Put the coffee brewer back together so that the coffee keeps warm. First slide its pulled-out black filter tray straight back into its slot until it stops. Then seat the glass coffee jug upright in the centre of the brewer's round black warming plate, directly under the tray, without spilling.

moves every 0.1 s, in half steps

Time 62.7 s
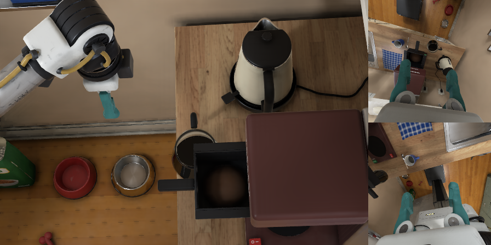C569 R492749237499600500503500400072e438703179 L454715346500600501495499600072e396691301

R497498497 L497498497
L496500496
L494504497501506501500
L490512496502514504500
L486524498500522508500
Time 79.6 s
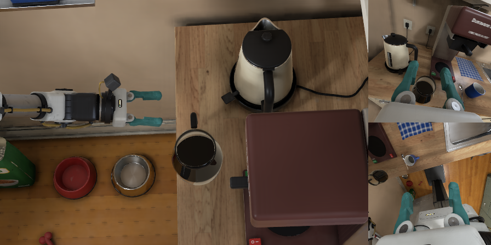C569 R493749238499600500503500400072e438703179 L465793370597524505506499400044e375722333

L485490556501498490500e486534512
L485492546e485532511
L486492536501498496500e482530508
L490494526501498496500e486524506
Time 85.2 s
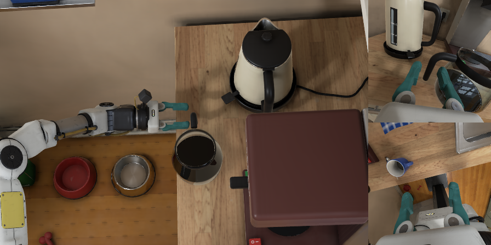C569 R492804237499600500503500400072e438758179 L476850388599513506507499400032e380796341

L528500499
L521498500
L517498499
L511498499
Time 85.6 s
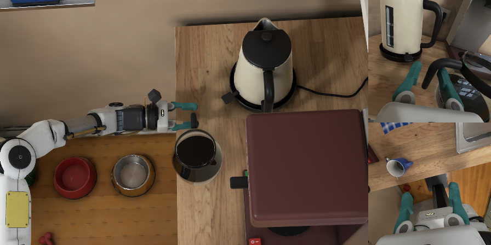C569 R492804237499600500503500400072e438758179 L482850388599513506507498400032e383797342

L506498500
L501498499
hold
hold
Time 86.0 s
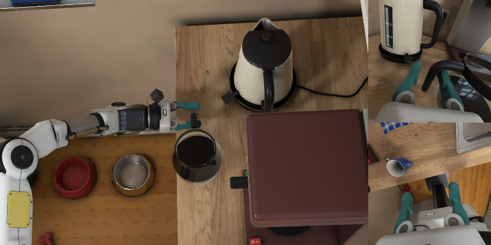C569 R492804237499600499503500400072e438758179 L483850389599513507507498400032e384798342

L498496496500500500468
L498496493
hold
L497496497
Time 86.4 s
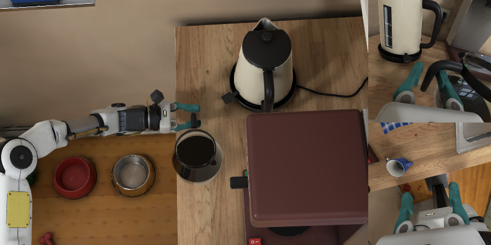C569 R492804237499600499503500400072e438758179 L483850388599513507507498400024e384798342

hold
hold
hold
hold
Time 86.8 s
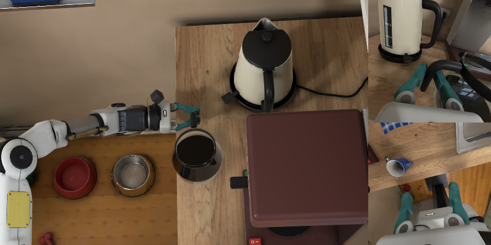C569 R493804237499600499503500400072e438758179 L483850388599513507507499400009e384798342

hold
hold
hold
L497494497
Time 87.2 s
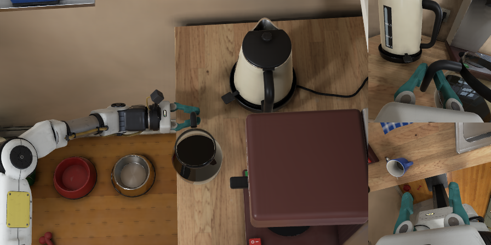C569 R493804237499600499503500400072e438758179 L483850388599513507507499400009e384798342

hold
L497494497499500499500
hold
hold
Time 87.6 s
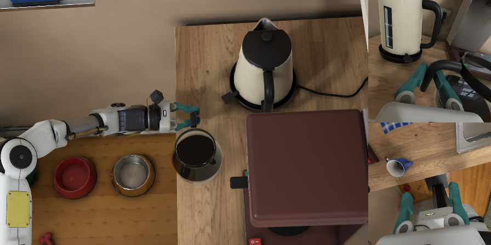C569 R493804238499600499503500400072e438758179 L483850388599513507507500400009e383797342

hold
L498490496
L498486496
L497482497
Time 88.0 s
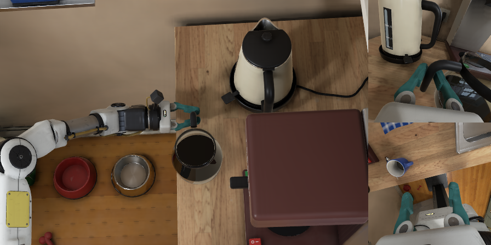C569 R493804238499600499503499400072e438758179 L483850388599513507507501400009e383797342

L496480496
L497478495494500500500
L498472496493500499500
L500472497491500498500
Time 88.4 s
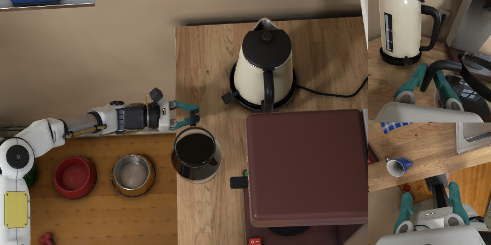C569 R493804238499600499503499400072e438758179 L482846388599513507507500400009e383794341

L500474497
L498476496
L497478497494498500500
L497480497493500499500
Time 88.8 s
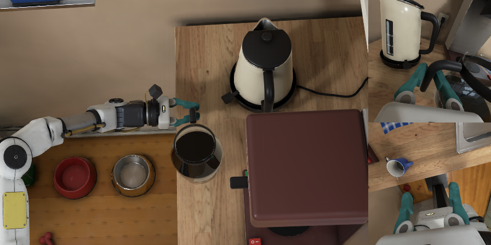C569 R493804238499600499503499400072e438758179 L483842388599513507507498400009e382792340

hold
L498490496
hold
L497492497
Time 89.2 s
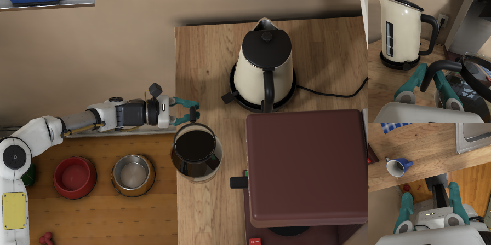C569 R493804238499600499503499400072e438758179 L483841388599512507507497400009e383791340

hold
hold
hold
hold
